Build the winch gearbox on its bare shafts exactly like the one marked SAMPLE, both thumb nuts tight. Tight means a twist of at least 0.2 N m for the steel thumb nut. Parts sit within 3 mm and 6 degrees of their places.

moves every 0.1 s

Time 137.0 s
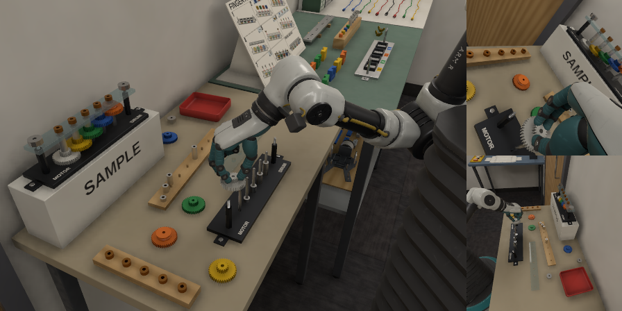C537 R502625402496600498401496491011t515531624i523557625m506558625r490543556l478542551e599610419

R515502500
R509503499
R503503499
R500502499
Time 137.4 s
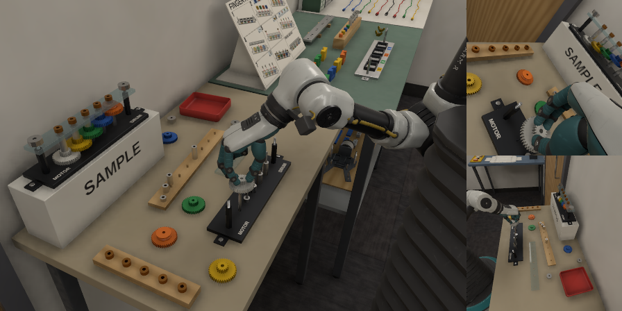C537 R506627403496600498401496491011t515531624i523557625m506558625r490543556l478542551e604610420

hold
R500499499
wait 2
Rt500509498i500499500
hold
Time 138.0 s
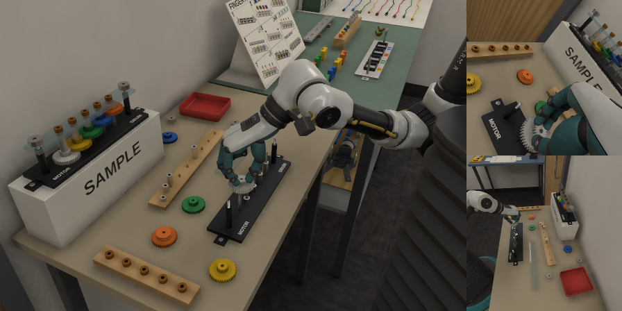C537 R505627403496600498401496491011t515532624i523557625m506558625r490543556l478542551e604610420

R500500498
hold
Rt500507498
Rt500506499m500495498r500500501l500500501
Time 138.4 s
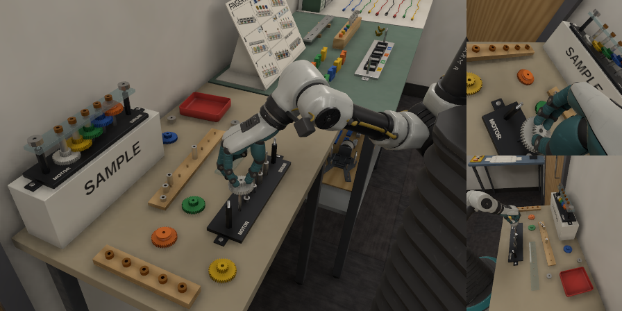C537 R505628402496600498401496491011t515532624i524557625m506559625r490543556l478542551e604610419

Rl500499501
hold
R499498500i500499500r500500501l501499501
R498498500
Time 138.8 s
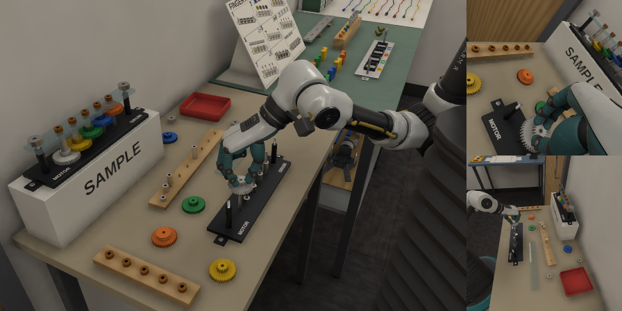C537 R505627403496600498401496491011t515531625i524557625m507559625r490543558l478541552e603610420

R498499500
hold
R499500500
R500502499
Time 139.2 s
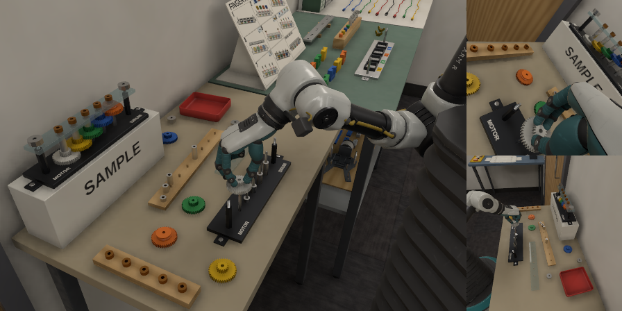C537 R504628403496600498401496491011t515531625i524557626m507559625r490543558l479541553e603610420

R500503499
R501504499
R501498499t500508498i500498499
hold
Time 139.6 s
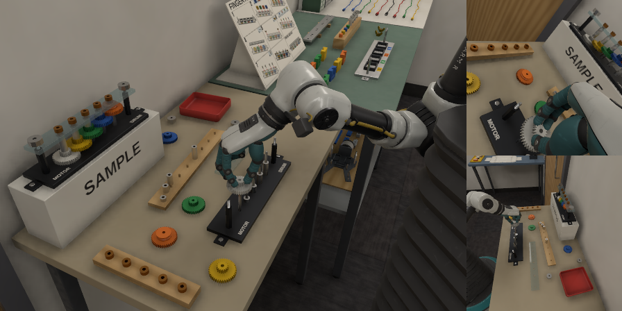C537 R505628403496600498401496491011t515532625i524557625m507559625r490543558l479541553e603610420

Rr500500499
hold
hold
hold
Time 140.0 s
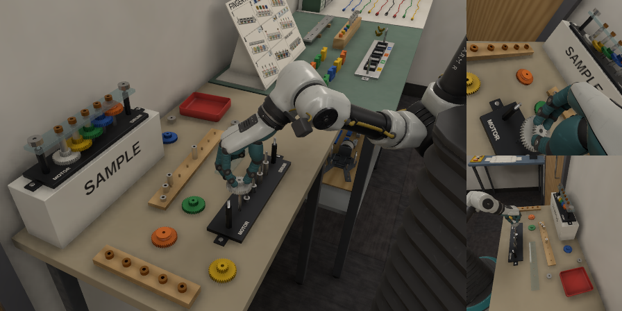C537 R504628403496600498401496491011t515532625i524557625m507559625r490542557l479541553e603610420

R501499498
R501499498
hold
hold
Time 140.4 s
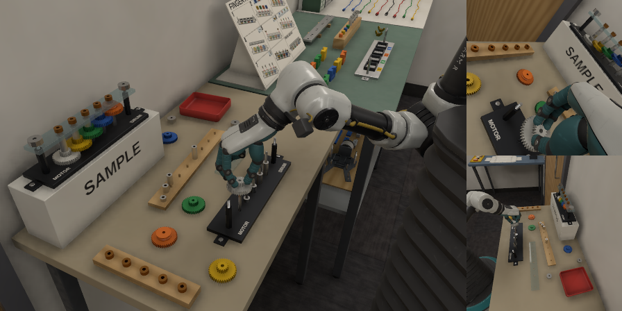C537 R505628403496600498401496491011t515532625i524557625m507559625r490542557l479541553e603610420

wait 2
R501499499
R501500499
R501502499t501508498i499499500l500501499
R500503499
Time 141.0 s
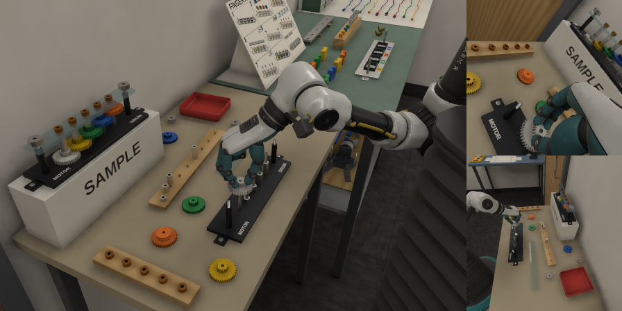C537 R505629403496600498401496491011t515532625i524557625m507559625r490542557l479541552e604610420

R500504499
R499504499
R500504499
R500504499
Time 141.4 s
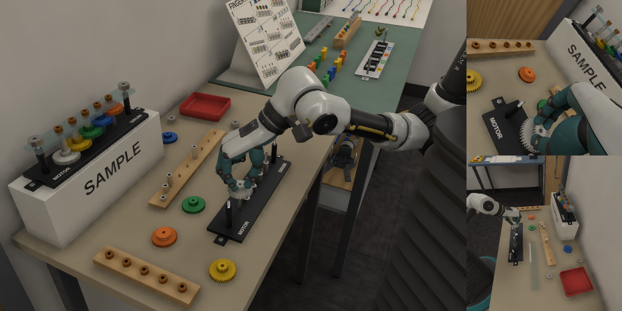C537 R505631403496600498401496491011t516532625i524558626m507559625r490542557l478542552e604610420

R500504499t500508497i500498499
R500503499
R500503499m499494498
R500504499
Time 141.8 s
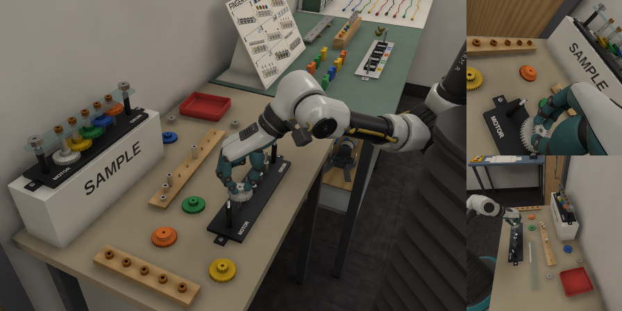C537 R505633403496600498401496491011t516532624i524557625m506559625r490542557l478542552e605610419

R500504499
R500504499t499509498r500501499
R500504499i499497499
R500505499l500500499
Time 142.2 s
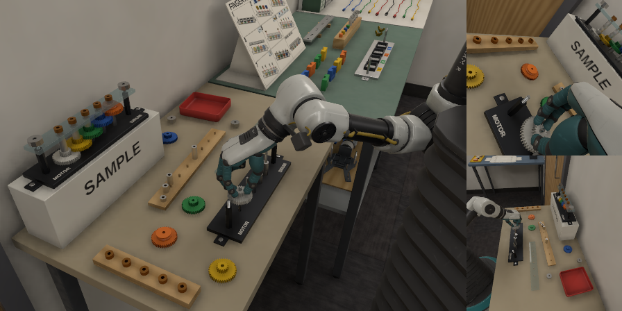C537 R505635403496600498401496491011t516532624i524557625m506558625r490543557l478542552e606610419

R500504499
R500504499
R500504500
R500505500
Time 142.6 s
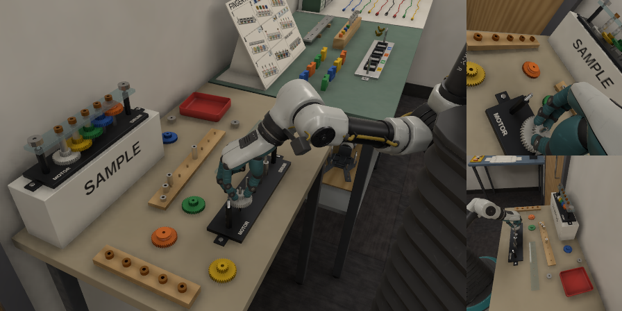C537 R505637403496600498401496491011t516532624i523557625m506558625r490543556l478542551e606610419

R500504500
R500504499
R500504500
R500504500
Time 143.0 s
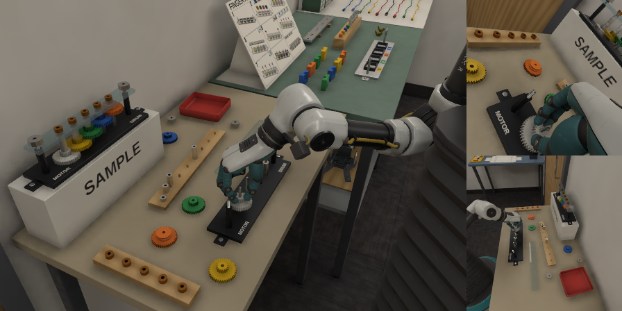C537 R505640403496600498401496491011t516532624i523557625m506558625r490543556l478542551e607610419

R500504499
R500498499
hold
hold
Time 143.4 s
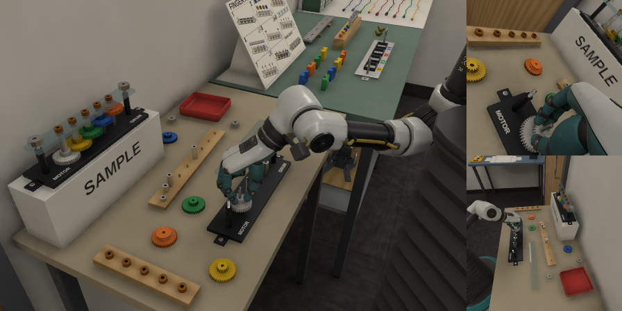C537 R505640403496600498401496491011t516532624i523557625m506558626r490543556l478542551e607610419

Rt498509497i500498499
hold
hold
hold
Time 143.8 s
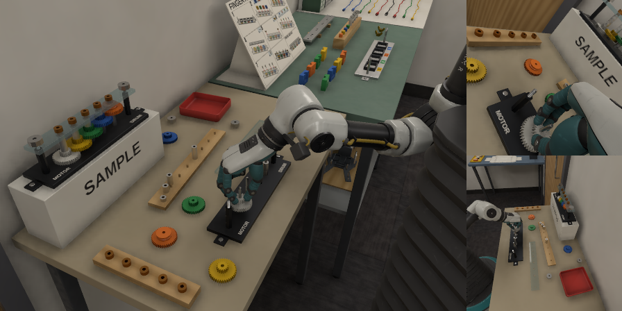C537 R505640403496600498401496491011t515532624i524557625m506558626r490543556l478542551e607610419

R500500499
R500502499
R500504499t498508498i500499500
R501504499t498506498m500496498r500499501l501500501
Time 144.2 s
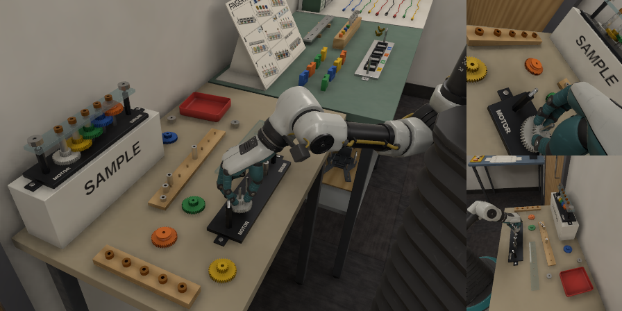C537 R505641403496600498400496491011t515532624i524557625m506558626r490543556l478542551e607610419

R501504499
R500504499l501499502
R500504499t499506499r500500501
R501504499
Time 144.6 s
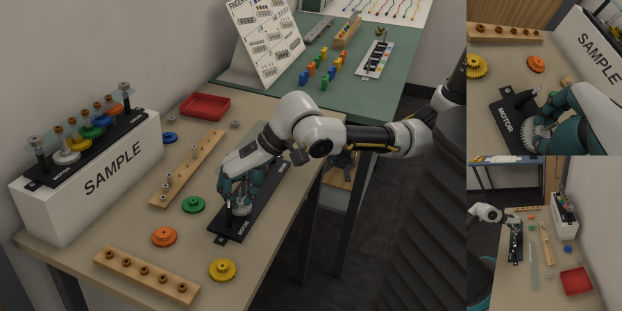C537 R505643403496600498401496491011t514531624i524557625m506559626r490542557l479541552e608610418

R501503499
R500503499
R500503499
R500503499
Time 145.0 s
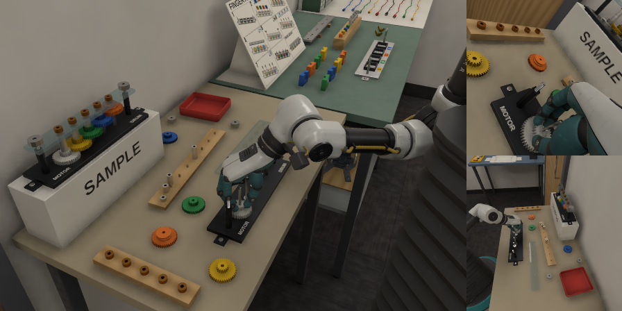C537 R505645402496600498401496491011t514531624i524557625m506559626r490543558l479541553e608610418

Rt501507498i499499500m500495498
R500499499t501508498i499498500m500494498
Rm500494497r500500499l500501499
hold
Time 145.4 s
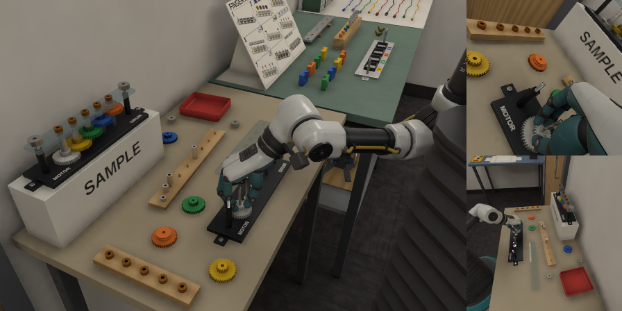C537 R505645402496600498401496491011t515532624i523557626m506559626r490543558l479541553e608610418

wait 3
R501499499t500505499i500499500m500496499
Rt500501500i500499500m500499500
Rt500498500i500502500m500502500
Rt500496500i500504500m500504500
Rt500492500i501512500m500508500r500499501l500499501
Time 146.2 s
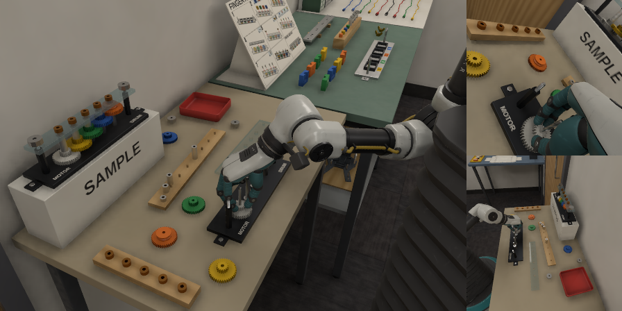C537 R505645402496600498401496491015t515530624i524559626m506561626r490543557l478542552e608610418

Rt500492500i500510500m500508500r500500503l500498503
Rt500492500m500505500r500500504l501498503
Rr500499504l501499505
Rt500502500
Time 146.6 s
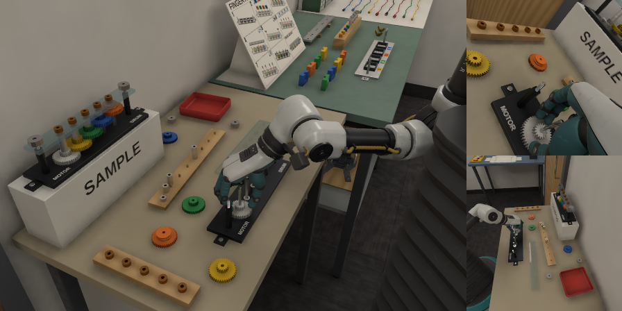C537 R505645402496600498401496491031t515522624i524568626m506568626r490542561l479539555e608610418

Ri500499500r499500502l500500504
Rt500504500r500500502l500500502
Rr500500502l500500502
Rt500501500r500500502
Rr500500502
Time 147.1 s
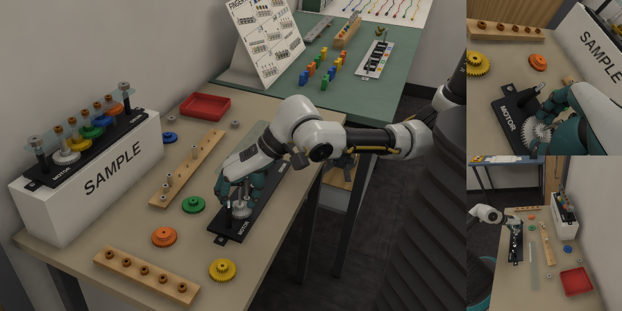C537 R505645402496600498401496491028t515525624i524567626m506568626r490541564l479539559e608610418

R500497499r500499501
R500495499r500499501
R500491499
R500487499
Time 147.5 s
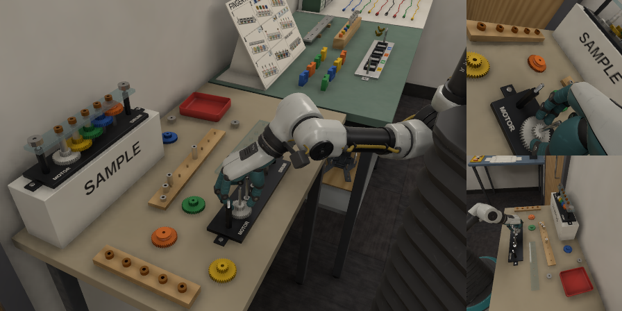C537 R505643402496600498400496491027t515525624i524567626m506568626r490540566l479539560e608610418

R499482499
R499479499
R499475499
R499473499500499500500
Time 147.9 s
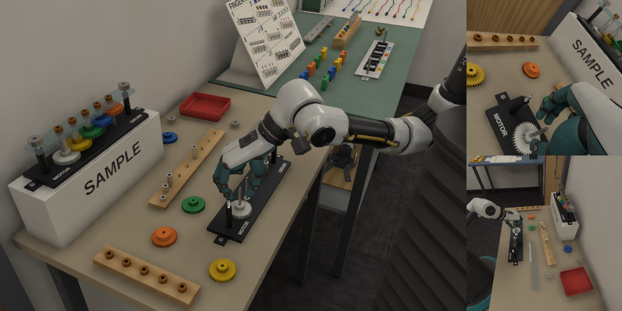C537 R505635402496600498401496491027t515525624i524567626m506568626r490540566l479539560e606610419

R499471496500496500500
R498471492500491500500
R496477482500487500500
R494487473500484500500
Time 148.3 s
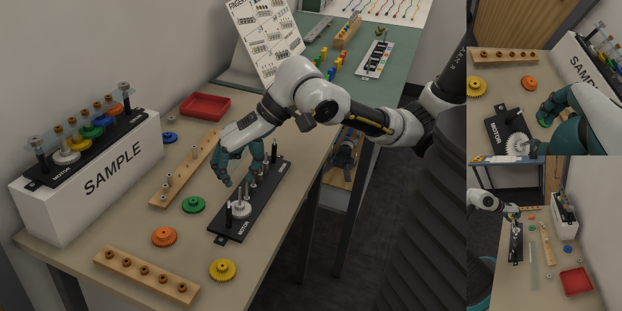C537 R504625399496600498402496480027t515525624i524567626m506568626r490540566l479539560e600610419

R492495466500483500500
R492498465500483500500
R492499464500482500500
R492499465500482500500
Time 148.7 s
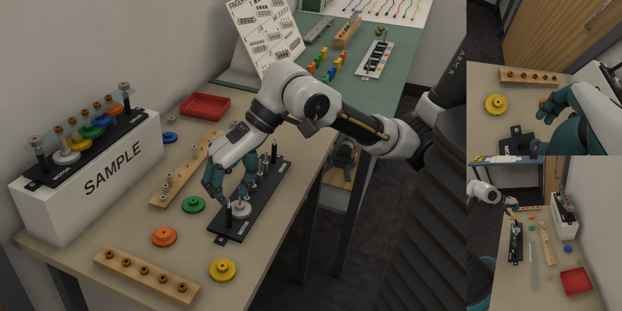C537 R500624385497600497410496456027t515525624i524567626m506568626r490540566l479539560e594610407

R493500465500483500500
R493503466499483500500
R494509469500483500500
R495516474500485500500
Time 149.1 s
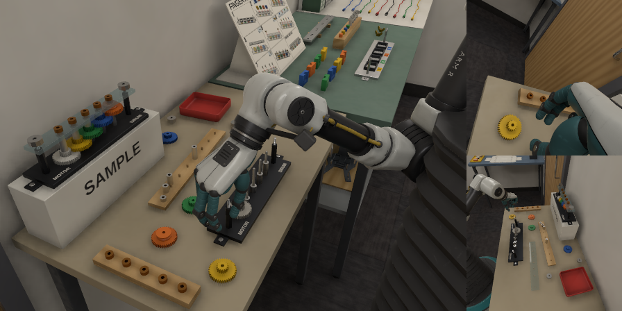C537 R497626372498600496424496435027t515525624i524567626m506568626r490540566l479539560e587608397

R497521482500490500500
R499523489
R501523494
R502521496
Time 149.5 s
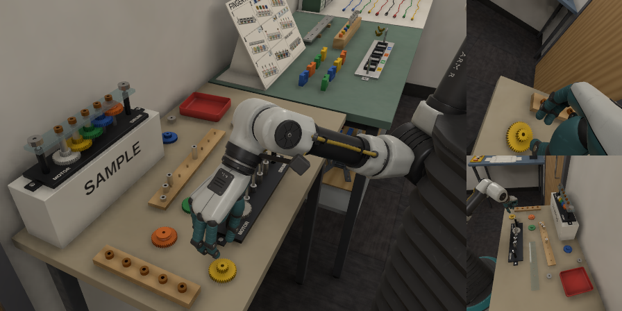C537 R496636366499600496430496428027t515525624i524567626m506568626r490540566l479539560e588608395

R502518498
R501514498
R501510498
R501506498
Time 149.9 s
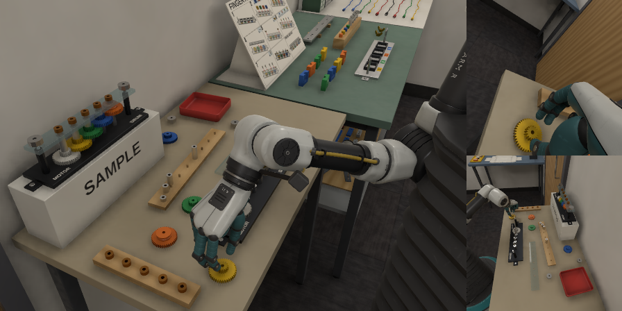C537 R496642365499600496430496429027t515525624i524567626m506568626r490540566l479539560e589608395

R501502499
R501500499
hold
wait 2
R501500499
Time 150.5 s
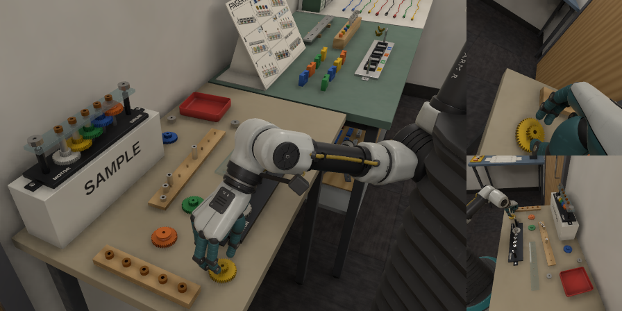C537 R496643365498600496430496429027t515525624i524567626m506568626r490540566l479539560e590608395

R501501498
R501503498
R501504499
R501504499
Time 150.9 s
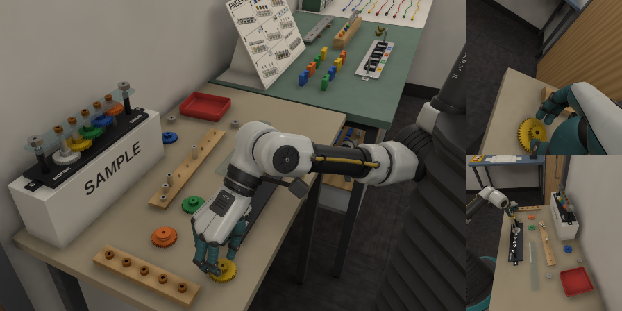C537 R496645365499600496430496429027t515525624i524567626m506568626r490540566l479539560e590608395

R500504499
R500503499
R501502499
hold
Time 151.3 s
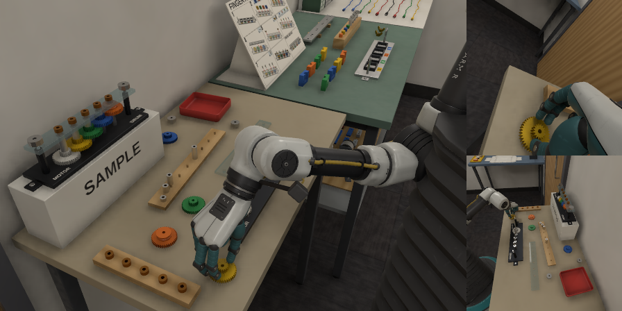C537 R496647365498600496430496429027t515525624i524567626m506568626r490540566l479539560e590608395

hold
hold
Rt500505500i500494500m500494500
hold
Rt500505500i500493500m500494500
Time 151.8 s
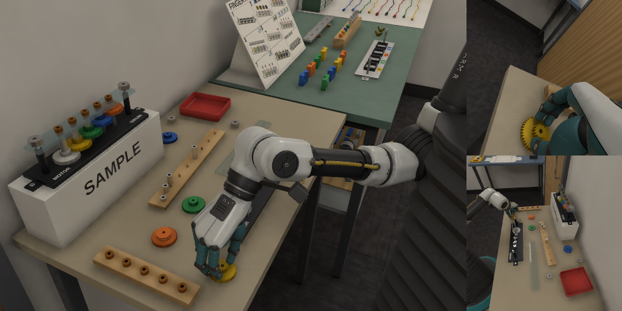C537 R496647365498600496430496429020t515529625i524563626m506564626r490540566l479539560e590608395

Rt500505500i500493500m500494500
Rt500505500i500494500m500494500
Rt500505500i500493500m500494500
Rt500503499i500497499m500498499
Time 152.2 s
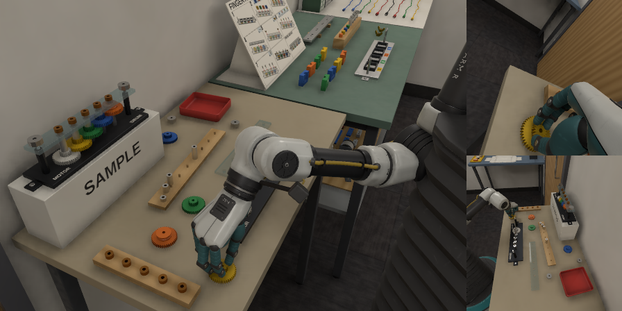C537 R496647365498600496430496429012t515531625i524557626m506559627r490540566l479539560e590608395

Rt501507497i499496498m500497497r500500499l500500499
Rt501511497i499496498m500496497r500500497l500500497
Rl501500497
Rm500495498r500500497
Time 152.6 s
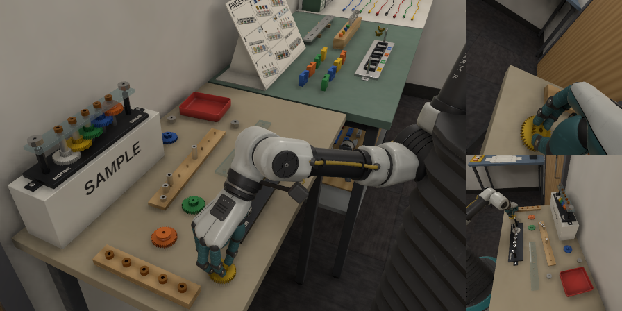C537 R496647365498600496430496429010t515533624i524557626m506559625r490540564l479539557e590608395

Ri499495498r500500497l501501498
R501500500l500500498
R501502499
R501503499r500500497l500500498
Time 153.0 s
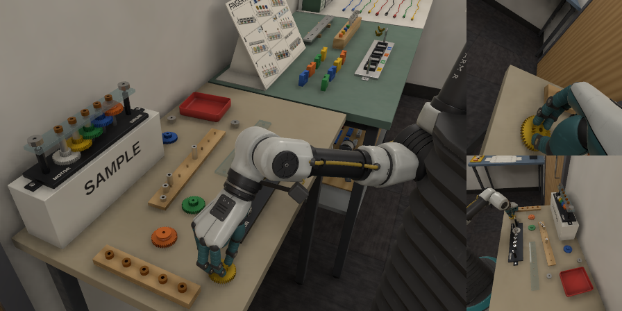C537 R496647365498600496430496429010t515533625i524557626m506559625r490540561l479540555e590608395

R501504499
hold
Rr500501498l500501498
hold
hold
Rr500501499l500501499
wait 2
